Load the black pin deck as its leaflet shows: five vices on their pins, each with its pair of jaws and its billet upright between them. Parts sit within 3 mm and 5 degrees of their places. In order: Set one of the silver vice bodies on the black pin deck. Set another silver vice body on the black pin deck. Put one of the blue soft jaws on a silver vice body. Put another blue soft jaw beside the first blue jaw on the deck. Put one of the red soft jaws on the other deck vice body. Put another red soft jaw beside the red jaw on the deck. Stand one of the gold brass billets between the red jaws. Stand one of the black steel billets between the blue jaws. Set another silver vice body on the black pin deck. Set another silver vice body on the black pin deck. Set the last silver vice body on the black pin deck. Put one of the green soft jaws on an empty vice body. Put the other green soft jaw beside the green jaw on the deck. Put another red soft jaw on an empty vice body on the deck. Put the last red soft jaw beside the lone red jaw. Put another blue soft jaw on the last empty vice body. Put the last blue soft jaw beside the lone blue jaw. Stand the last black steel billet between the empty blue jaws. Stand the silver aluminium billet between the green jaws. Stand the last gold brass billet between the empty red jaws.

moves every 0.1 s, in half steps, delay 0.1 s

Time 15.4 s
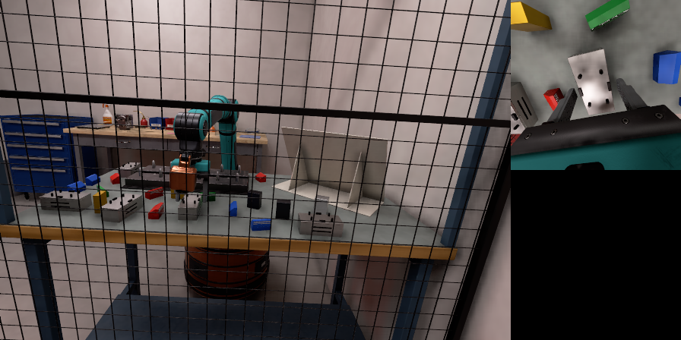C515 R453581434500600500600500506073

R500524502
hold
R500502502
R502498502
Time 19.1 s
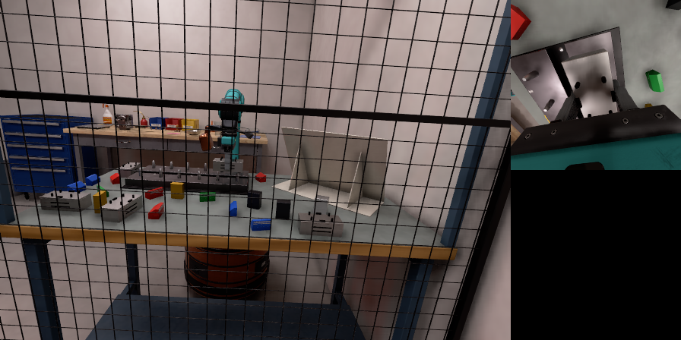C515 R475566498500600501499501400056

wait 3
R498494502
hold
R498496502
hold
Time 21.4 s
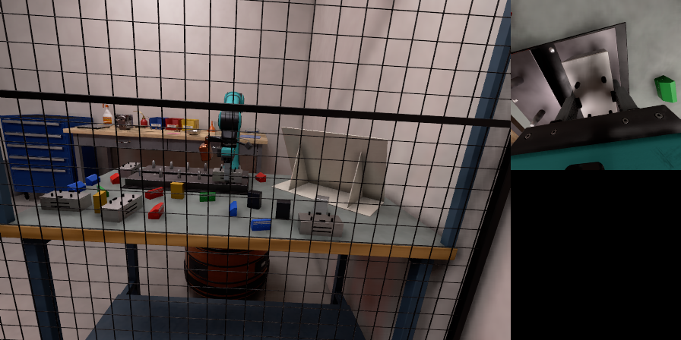C515 R475577497499600500500500400056

R504500500
hold
hold
R502494502500500500500
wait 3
R500494502
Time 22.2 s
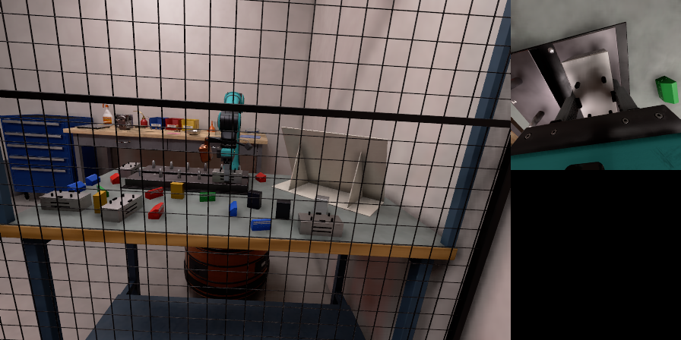C515 R475577497499600500500500400056

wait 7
R500498502500500500514
hold
hold
hold
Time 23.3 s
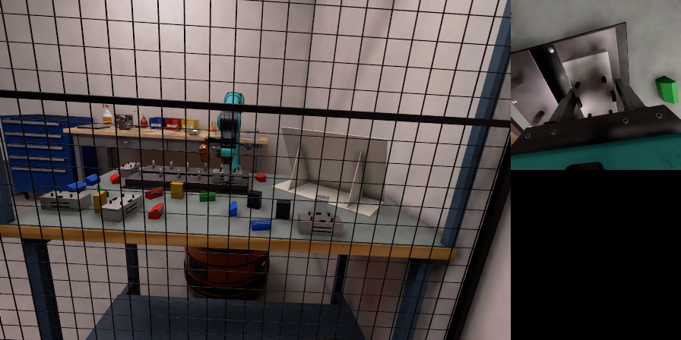C515 R475577497500600500500500400070

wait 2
R502488502
R504476500
R504450500500498500500
R498430494500496500500
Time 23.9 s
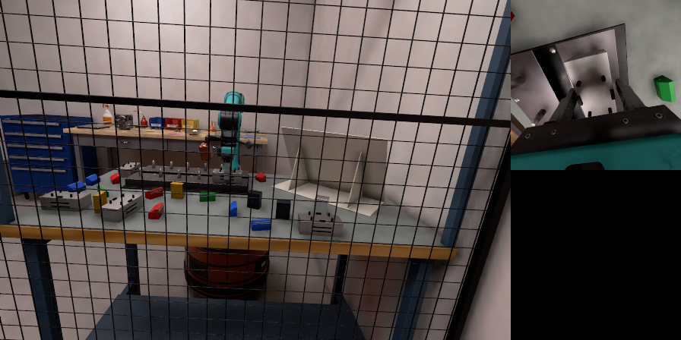C515 R475575497499600500500500400070

R478422478500486500500
R455430457500478500500
R432450435500468500500
R422466425500462500503
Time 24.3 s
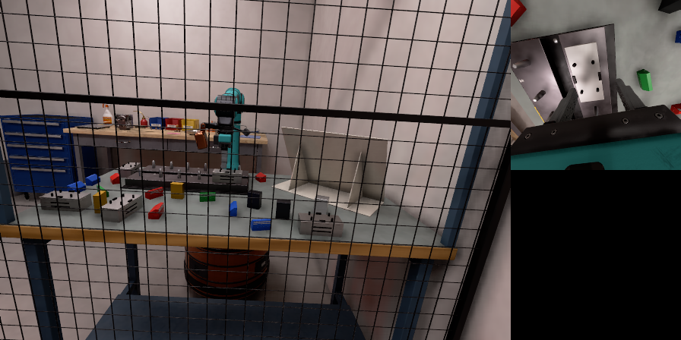C515 R470562492500600500510500400070

R418482422500458500500
R419492425498456500500
R423496427498456499500
R427498430498456499500
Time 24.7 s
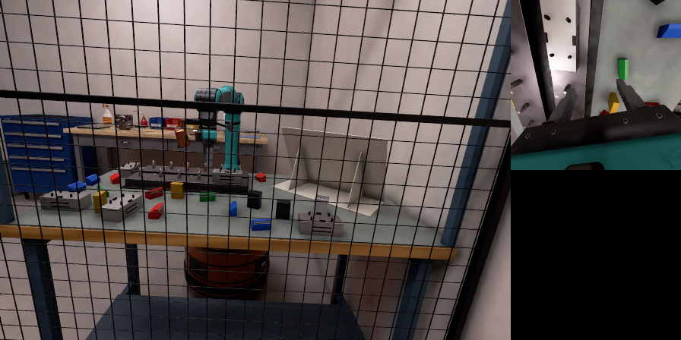C515 R455559478500600500536500407073

R429500432499456502500
R431500434499456502500
R430500435499458502500
R431500435500458500500
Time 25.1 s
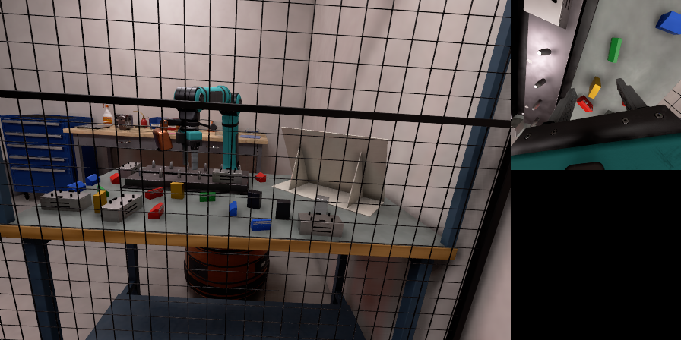C515 R442559465500600500561500421073

R432502435500458500500
R433502434500456500500
R430500434499456501500
R428500434498458501500
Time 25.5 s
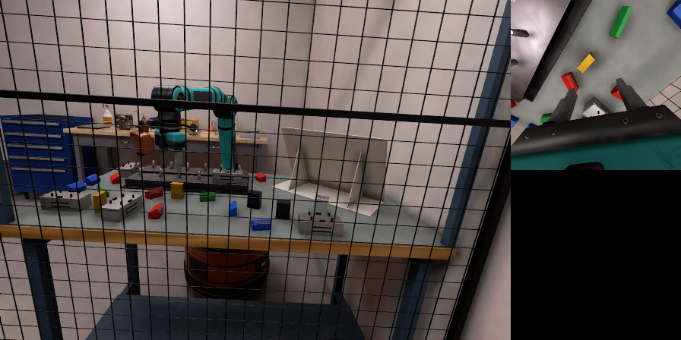C515 R429560452500600501581500441073

R425502432498458501500
R423504427500458500500
R419510422500458500500
R419518423500460500500
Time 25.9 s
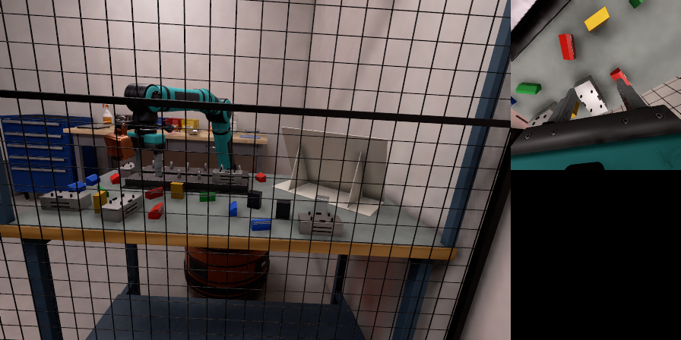C515 R415560439500600500594500465073

R433532436498468501500
R449540453498476501500
R472536475498486500500
R490528490
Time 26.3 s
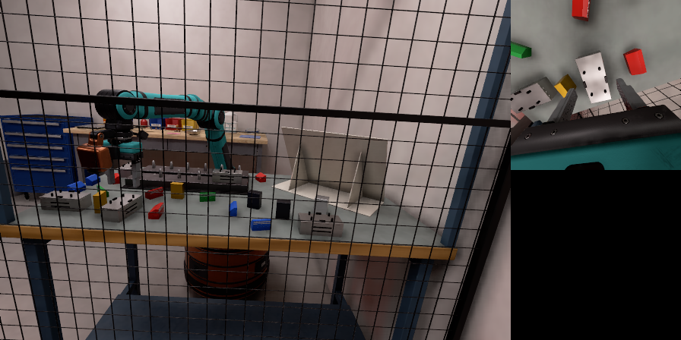C515 R402568427501600500599499485073

R500514500
R502504502500500502500
hold
R500498502
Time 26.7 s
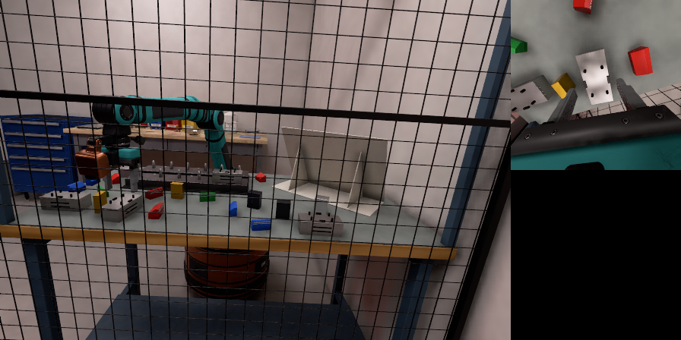C515 R402570426500600500599500486073

hold
R500500502
R502508502
R504520499
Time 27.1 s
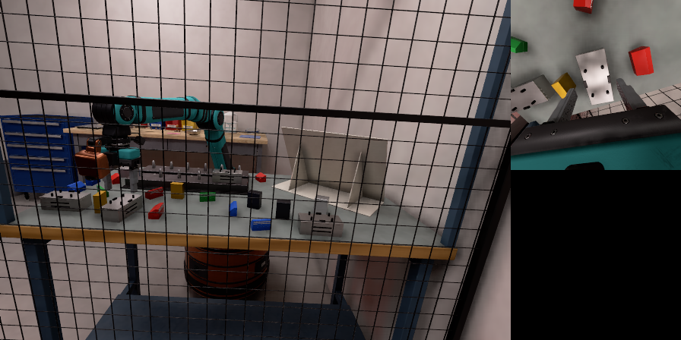C515 R402571426500600500599500486073

R504540499
R502556498
R502562500
R502554500
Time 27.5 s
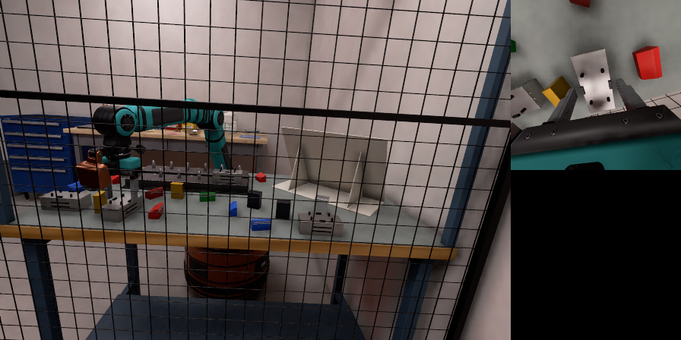C515 R402580425500600501599500486073

R502538502
R502522502
R503510504
hold
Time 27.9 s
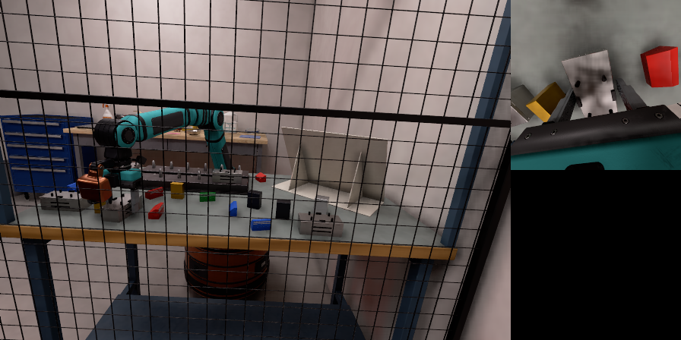C515 R402586425500600501599500486073

hold
R500496502500500500460
R500496502500500500460
R500496502500500500460
